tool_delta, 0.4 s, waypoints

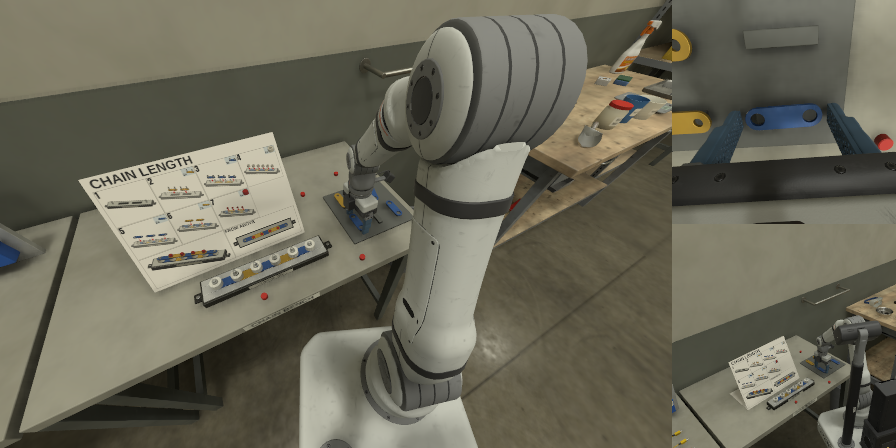R 67 546 475, 1 100 0, 47 0 -88, 83. Base. Camera 1434, 0 77 64, 100 0 0

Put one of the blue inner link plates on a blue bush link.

R500499501500500500483 B500500500
